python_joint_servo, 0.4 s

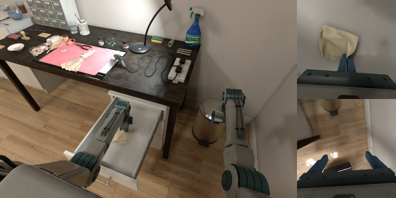R joints 42 -9 52 -16 -96 13, 713 -168 670, -1 -16 -99, -14 -98 16, 110. L joints 23 11 59 10 -83 104, 596 356 519, -1 0 -100, 94 34 -1, 2. Torso joints 660. Head 21 46. Camera 130 30 1371, 65 25 -72, 36 -93 0
right.servo_j([0.727, -0.162, 0.913, -0.279, -1.668, 0.226])
right.gripper.move(0.110)
left.servo_j([0.395, 0.192, 1.038, 0.181, -1.446, 1.815])
left.gripper.move(0.002)
torso.move(0.660)
head.move(0.367, 0.804)

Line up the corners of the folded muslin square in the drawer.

left.servo_j([0.391, 0.187, 1.040, 0.178, -1.444, 1.844])
left.gripper.move(0.005)
